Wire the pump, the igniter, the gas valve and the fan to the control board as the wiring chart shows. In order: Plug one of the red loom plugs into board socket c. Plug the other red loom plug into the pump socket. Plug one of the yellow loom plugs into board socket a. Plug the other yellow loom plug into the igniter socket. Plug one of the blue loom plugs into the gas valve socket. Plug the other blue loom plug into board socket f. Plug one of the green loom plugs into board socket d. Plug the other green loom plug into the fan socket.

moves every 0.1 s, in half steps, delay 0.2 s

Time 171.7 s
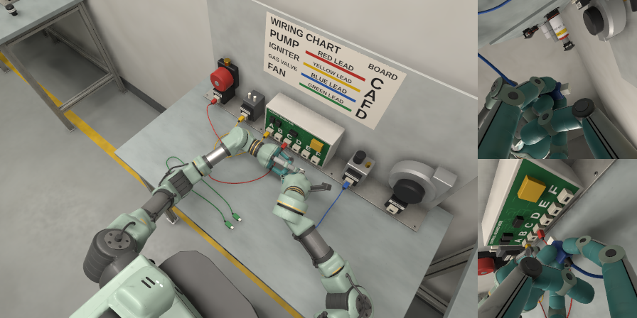C558 R544717368528560575472580447024t500529602i514507645m486506645e562707268 L543720372582503443557501582022t500471602i513496649m486496650e438727364

Ri487497494m513497494
Ri488497494
hold
hold
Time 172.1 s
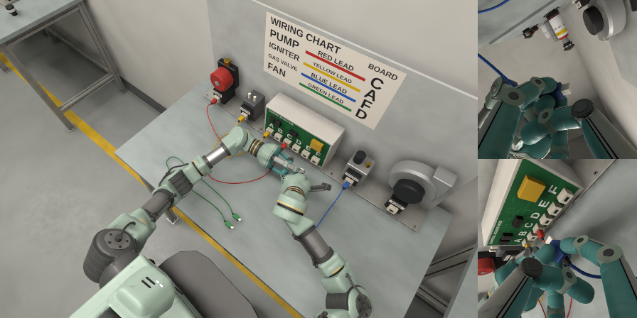C558 R544718368528560575472580447022t500529602i513505645m486505645e562707268 L543720372582503443557501582022t500471602i512496649m485496650e438727364

hold
hold
Li507496499m492495500
hold
Lm493496499
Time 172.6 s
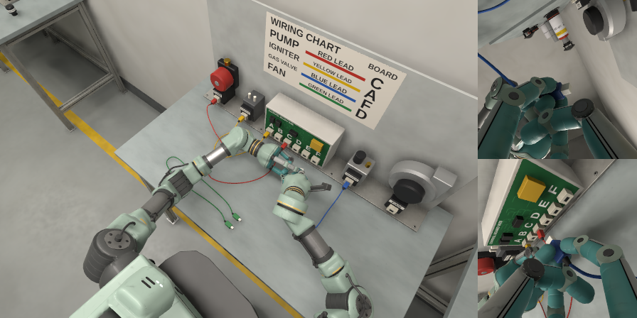C558 R544717368528560575472580447022t500529602i513505645m486505645e562707268 L543720372582503443557501582022t500471602i512497649m485496650e438727364

Li509495501m493495500
Li504497501m499498500
Li502497500m501498499
Li500497499m503498498
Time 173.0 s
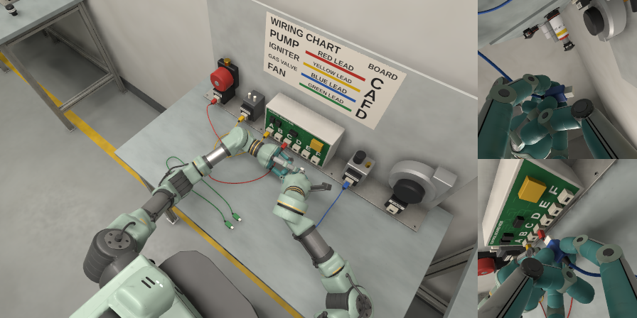C558 R544717368528560575472580447022t500529602i514504645m487504645e562707268 L543720372582503443557501582033t500471602i519492648m477492649e438727364

hold
hold
Lm500499499
hold
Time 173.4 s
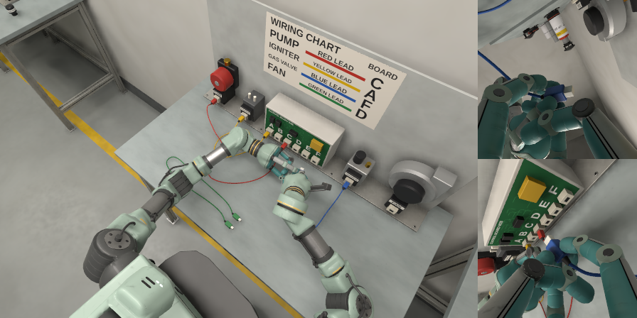C558 R544717368528560575472580447022t500529602i514504645m487504645e562707268 L543720372582503443557501582035t500471602i521488647m479489647e438727364

hold
L459494521e484502502
R501500497500502500500 L415494545503500501500e454500510
R511524500497510499500 L370498563512498502500e415496519
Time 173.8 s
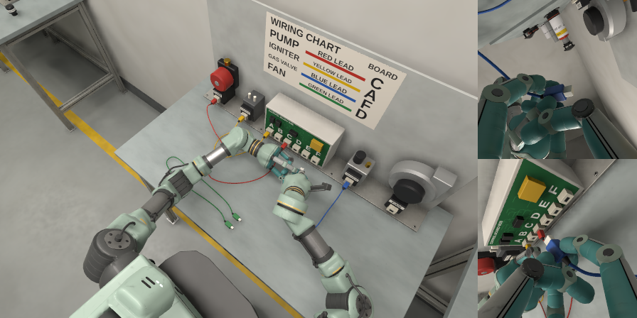C558 R544717368528560575472580447022t500529602i514504645m487504645e562707268 L542720372582503443557501582036t500471602i521488647m479488647e438727364

R520552507495520498500 L352504560524496505500
R525588531492532497500 L365510540548494513500
R529610555490540496500 L389518513568490520500
R536612578490540497500 L419520492585488524500
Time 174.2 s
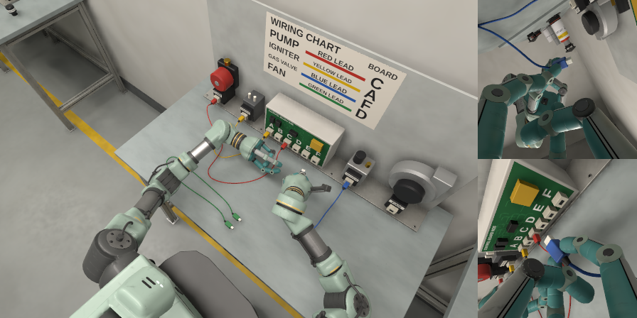C558 R546722368532561572469579447022t500529602i514504645m487504645e561709268 L525720381583508444556496583036t500471602i521488647m479488647e427727366

R544600588490536497500 L439520482592488525500
R546574583495524498500 L454514478595488526500
R545550568 L463508478597488526500
R533524543 L469500478597486526500
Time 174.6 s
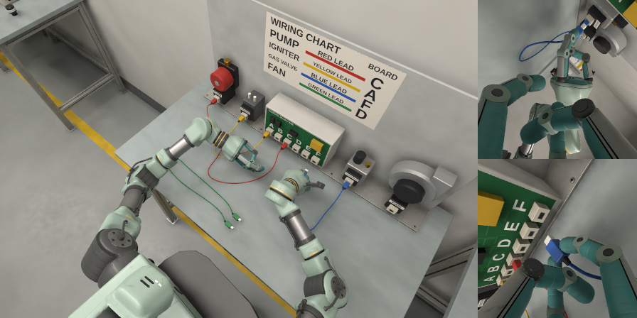C558 R552739380547564561460577450022t500529602i514504645m487504645e550712277 L511725382583540460553468578036t500471602i521488647m479488647e408724368

R519508520 L473492481597486526500
L474482483596486524500
L474474489591486523500
R501496497500500500500 L475470493581488519500e514482514
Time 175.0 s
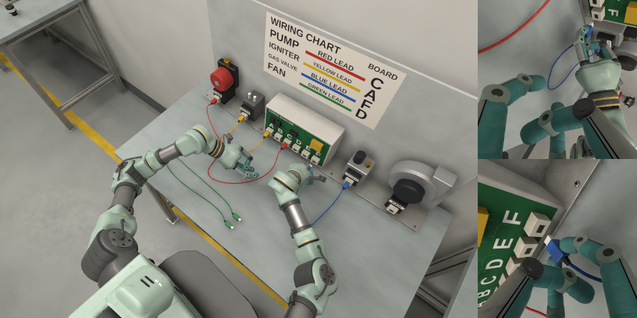C558 R557744387550564558458577451022t500529602i514504645m487504645e544709284 L506726380577564493555440558036t500471602i521488647m479488647e400719369

L478468498567490516500e520488511
L485476500543494511500
L491484499
hold
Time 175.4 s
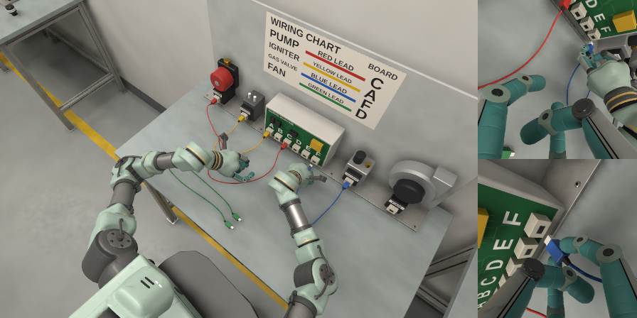C558 R557744388549564558458577451022t500529602i514504645m487504645e543709284 L502723380569567527560426532036t500471602i521488647m479488647e400715371

hold
hold
hold
R506496504499502503500
R511494511498502505500
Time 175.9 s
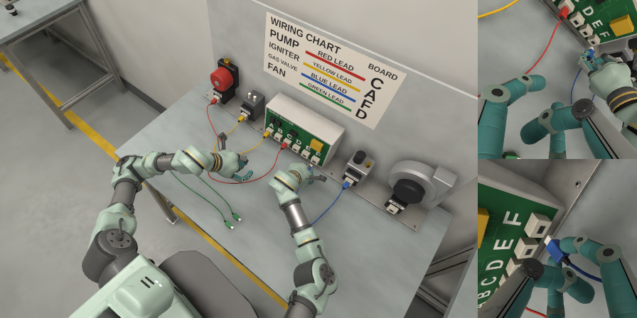C558 R557744388550564558458577451022t500529602i514504645m487504645e543709284 L501722380568567531561426528036t500471602i521488647m479488647e401715372

R514494514
R512494513
R510496509
R509496507
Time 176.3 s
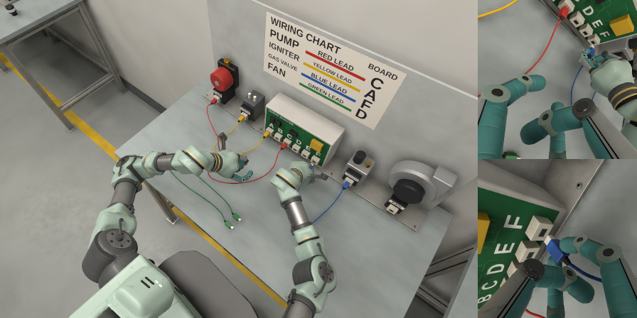C558 R559744389549566557457575451022t500529602i514504645m487504645e542707286 L501722380567567531561426528036t500471602i521488647m479488647e401715372

R509496505
R509496505
R507496508
R509496507
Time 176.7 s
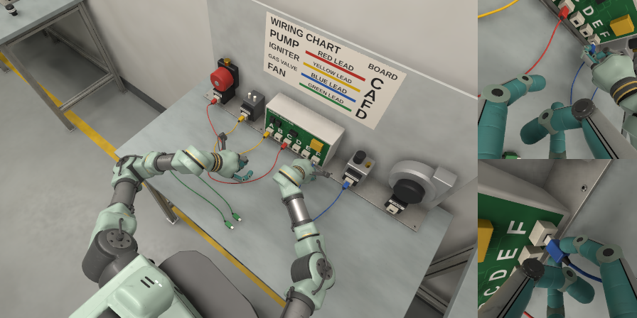C558 R560744391549566557456575450022t500529602i514504645m487504645e541706287 L501722380567567531561426528036t500471602i521488647m479488647e401715372

hold
hold
hold
hold
